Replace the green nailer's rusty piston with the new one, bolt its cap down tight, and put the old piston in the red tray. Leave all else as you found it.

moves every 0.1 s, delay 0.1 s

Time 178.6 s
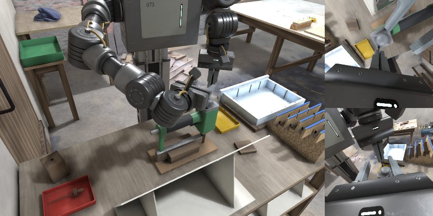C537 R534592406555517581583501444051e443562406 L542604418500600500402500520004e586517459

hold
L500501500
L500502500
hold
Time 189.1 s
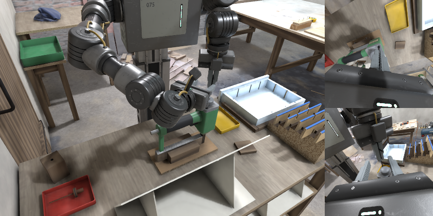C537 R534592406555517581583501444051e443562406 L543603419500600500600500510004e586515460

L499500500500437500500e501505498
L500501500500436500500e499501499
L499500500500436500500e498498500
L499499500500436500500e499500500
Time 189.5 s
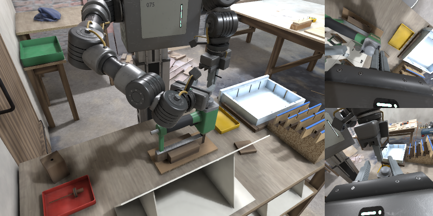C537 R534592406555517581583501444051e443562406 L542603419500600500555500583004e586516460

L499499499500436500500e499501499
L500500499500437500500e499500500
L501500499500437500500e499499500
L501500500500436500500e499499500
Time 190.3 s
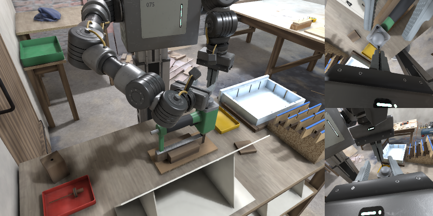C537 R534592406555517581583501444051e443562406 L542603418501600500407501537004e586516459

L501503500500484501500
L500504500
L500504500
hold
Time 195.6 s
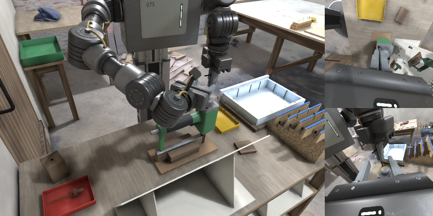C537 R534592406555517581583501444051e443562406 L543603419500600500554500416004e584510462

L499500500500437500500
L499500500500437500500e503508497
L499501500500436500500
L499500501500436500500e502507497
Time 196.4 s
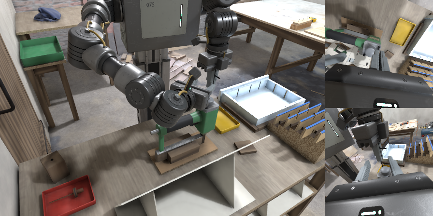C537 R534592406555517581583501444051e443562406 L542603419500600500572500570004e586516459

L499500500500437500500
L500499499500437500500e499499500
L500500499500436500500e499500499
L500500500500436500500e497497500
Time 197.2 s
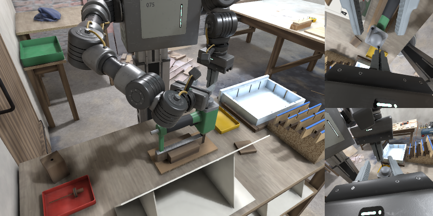C537 R534592406555517581583501444051e443562406 L542603418500600500417500556004e586516460

L501501500500461500500
L500502499
L500504500500497500500
L499504500
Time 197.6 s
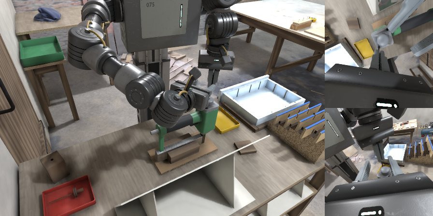C537 R534592406555517581583501444051e443562406 L543604418500600500401500514004e586518459

L499504501
hold
hold
hold
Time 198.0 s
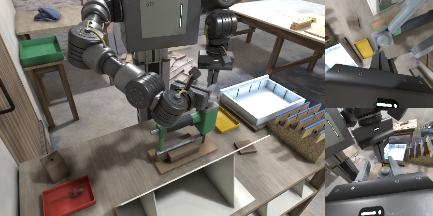C537 R534592406555517581583500444051e443562406 L542605418501600500401501513004e587519458

L500501500
L500501500500513500500
L500501501500536500500
L500501501500554500500e495489504
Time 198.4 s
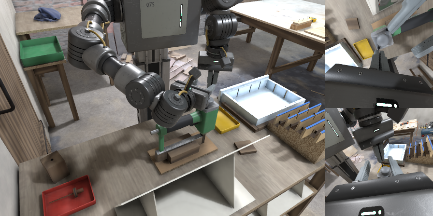C537 R534592406555517581583501444051e443562406 L542605418500600500403500524004e586518459

L500501501500561500500
L500501501500560500500
L500501501500561499500e492488504
L500501501500561499500
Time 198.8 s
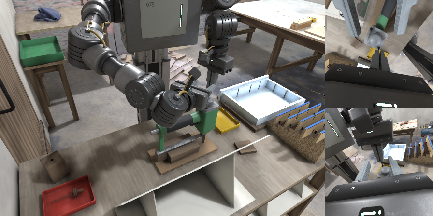C537 R534592406555517581583500444051e443562406 L542605419499600499453500588004e584513461

L500501501500562499500
L500500501500561500500e490487505
L500500501500561500500
L500501501500561500500
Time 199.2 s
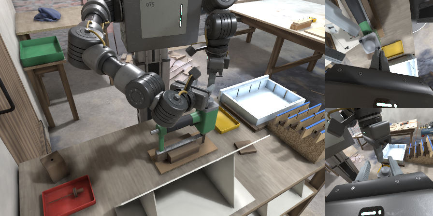C537 R534592406555517581583501444051e443562406 L542605419499600500536500593004e581508463

L500500501500561499500
L500500501500561500500
L500501501500561500500
L500501501500561500500e499499501
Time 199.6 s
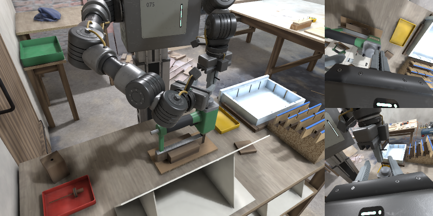C537 R534592406555517581583501444051e443562406 L542605419500600500594500535004e578504464

L501501500500561500500
L501501500501561500500e503503498
L501501500501561500500
L501501499500562500500e502502499
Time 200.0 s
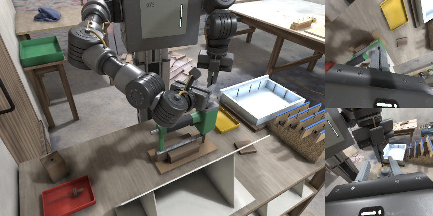C537 R534592406555517581583501444051e443562406 L543605419500600500588500452004e577504464

L500501499500561501500
L500501499500560500500e502503499
L500501499500561500500e501502499
L500501499500561500500e502502499
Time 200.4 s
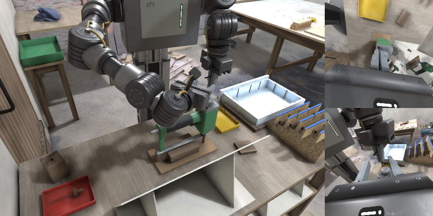C537 R534592406555517581583501444051e443562406 L543605419501600500521500402004e577505464

L500501499500561500500e502502499
L500501499500554500500
L500501499501543500500
L500499500500528500500
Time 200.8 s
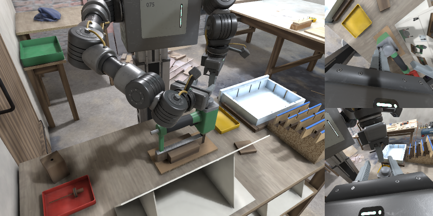C537 R534592406555517581583501444051e443562406 L543605419500600500445500416004e577504464

L500496500500513500500
L500495500500490500500
L500495501500463500500
L501498502500445500500
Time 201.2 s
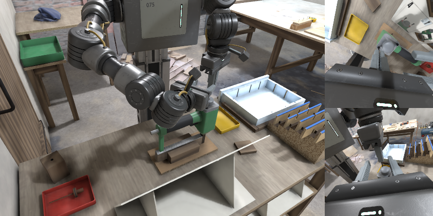C537 R534592406555517581583501444051e443562406 L543604418500600500441500419004e577504465

L501500502500437500500
L500500500500437500500
L499500501500436500500
L499500501500438500500
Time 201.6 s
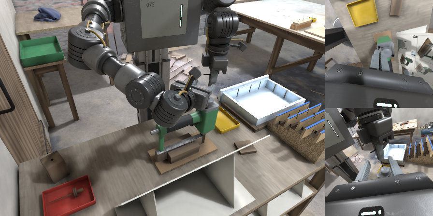C537 R534592406555517581583501444051e443562406 L543604419500600500523500403004e582509462

L499500501500437500500
L499500501500437499500
L500500500500437499500e503507497
L499500500500437500500
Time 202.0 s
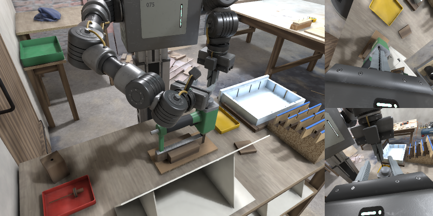C537 R534592406555517581583501444051e443562406 L543604419500600500590500456004e585514460

L499499500500437500500
L499499500500437500500e503507497
L499500500500437500500e499500499
L499500499500437500500e499499500
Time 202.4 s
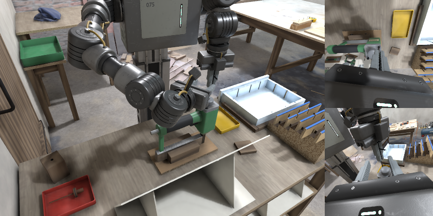C537 R534592406555517581583501444051e443562406 L542603419500600500591500542004e586516459

L499500500500436500500e499499500
L500500500500436500500
L500499499500437500500e499499500
L501500499500437500500e499500500
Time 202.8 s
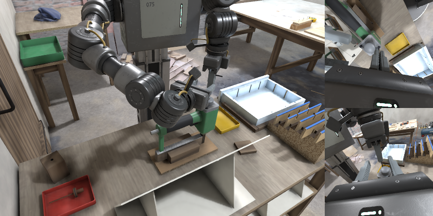C537 R534592406555517581583500444051e443562406 L542603419500600500525500597004e586517459

L500500499500437500500e497496501
L499500500500436500500
L500499500500436500500e498498501
L501500500500436500500e500500500
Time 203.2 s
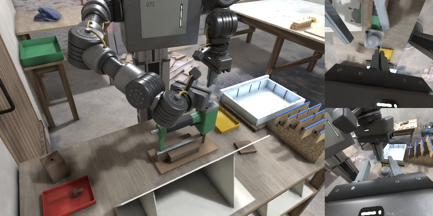C537 R534592406555517581583500444051e443562406 L542603418500600500441500580004e586517459

L501500500500437500500
L500500500500450500500
L501502500500474500500
L500503500500492500500
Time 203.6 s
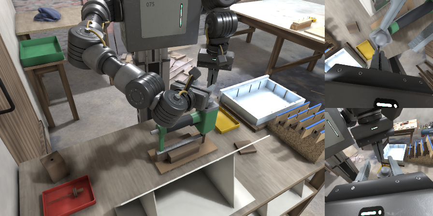C537 R534592406555517581583501444051e443562406 L542603418500600500401500517004e587519458

L500505501
L500504501
hold
hold
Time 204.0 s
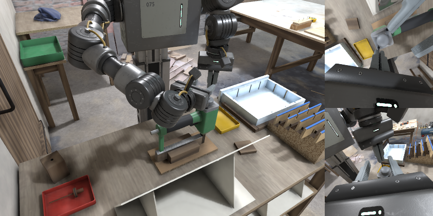C537 R534592406555517581583501444051e443562406 L542605418500600500401500514004e587520458

L500501501500524500500e497493503
L499501501500547500500
L499501501500560500500
L499501501501561500500
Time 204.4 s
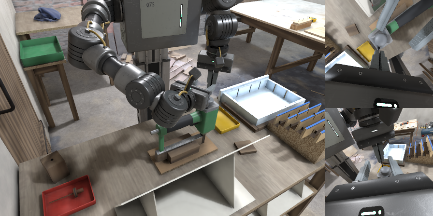C537 R534592406555517581583501444051e443562406 L542605418500600499410500544004e587518459

L499501501501562500500e492487504
L499501501500561500500
L500501501500561500500
L500501501500561500500
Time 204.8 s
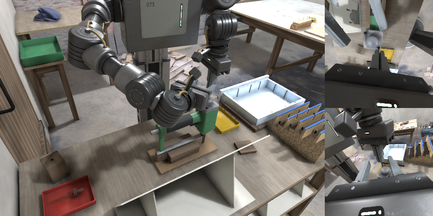C537 R534592406555517581583500444051e443562406 L542605419500600500485500599004e583512461

L500501501500561500500e491487505
L500501501500561500500
L500501501500561500500
L501501501500561500500
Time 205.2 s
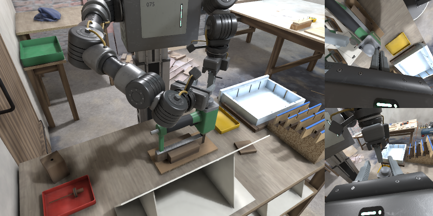C537 R534592406555517581583501444051e443562406 L542605419499600500565500576004e580507463

L501501501500561500500
L501501501500561500500
L501501501500562500500e497498501
L501501500500562500500e500501500
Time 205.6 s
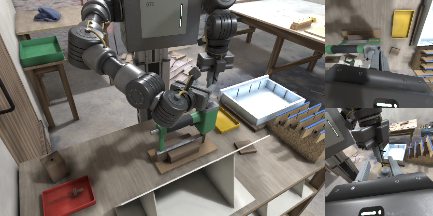C537 R534592406555517581583501444051e443562406 L542605419500600500600500500004e578504464

L501501500500561500500e503503499
L501501500500561500500
L500501500500561500500e502502499
L500501499501561500500e501503498
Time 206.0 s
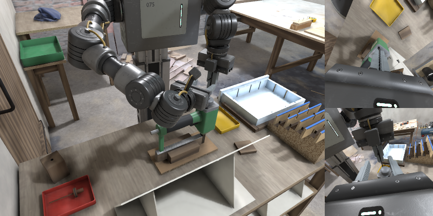C537 R534592406555517581583501444051e443562406 L543605419500600500565500424004e578504464

L500501499501561500500e501503498
L500501499501560501500
L500501500500549500500e502502499
L499500500500536500500
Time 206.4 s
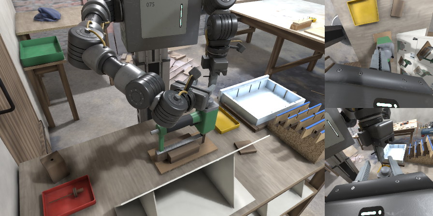C537 R534592406555517581583501444051e443562406 L543605419500600500487500401004e578505464

L499498500500520500500
L499495500500504501500
L499495501500477500500
L499496501500453500500
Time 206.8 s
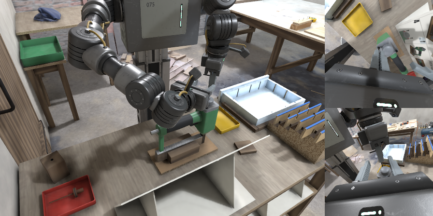C537 R534593406555517581583501444051e443562406 L543604419500600500468500405004e578505464

L500499501500440500500
L501500500500437500500
L501500500500438500500
L500500501500438500500
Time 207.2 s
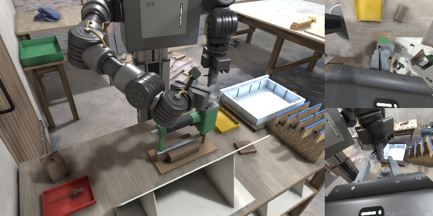C537 R534592406555517581583501444051e443562406 L543604419500600501547501412004e583510462

L499500501500438500500e506510496
L499500501500438499500
L499500501500438499500e503507497
L499500500500442500500
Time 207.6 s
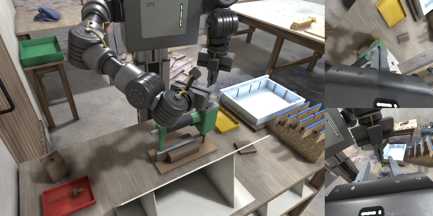C537 R534592406555517581583501444051e443562406 L542604419500600500598500479004e585514460

L500501500500462500500
L500502500
L500504500
L499504500500500500500
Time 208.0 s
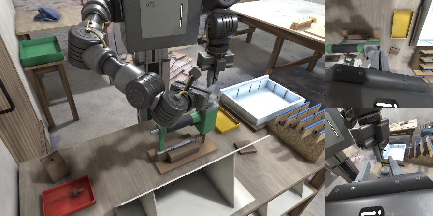C537 R534592406555517581583501444051e443562406 L542604419500600500597500524004e586516459

hold
L500502500
hold
hold
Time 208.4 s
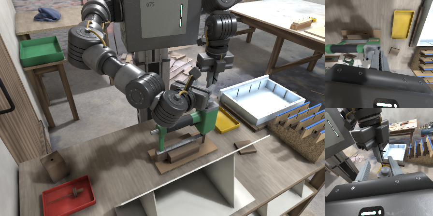C537 R534592406555517581583501444051e443562406 L542605419500600500597500524004e586516459

L500501500500524500500e497493503
L500501500500547500500
L500501500500560500500
L500501500500556500500
